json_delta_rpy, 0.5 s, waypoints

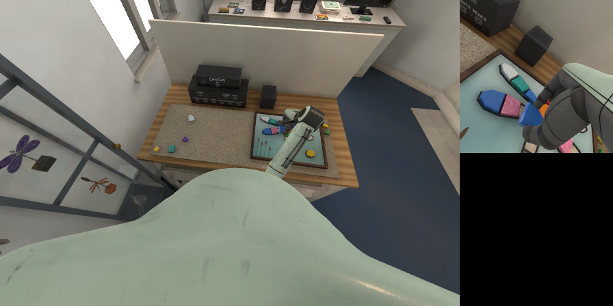R 629 -224 79, 0 1 -100, 100 0 0, 21, tips 19 28 148, 20 82 150, 8 54 76, -13 51 68. Camera 94 7 746, 47 5 -88, 12 -99 0

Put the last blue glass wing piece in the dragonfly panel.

{"arm": {"position": {"x": 0.9, "y": -142.8, "z": -13.1}, "rotation": {"roll": -0.8, "pitch": 0.2, "yaw": -15.5}, "grip": 0.05, "thumb": {"thumb_x": 0.3, "thumb_y": 9.9, "thumb_z": -2.0}, "index": {"index_x": 1.2, "index_y": -9.2, "index_z": -2.3}, "middle": {"middle_x": -0.1, "middle_y": 0.0, "middle_z": 1.4}, "ring": {"ring_x": 0.0, "ring_y": -0.1, "ring_z": 0.5}}}
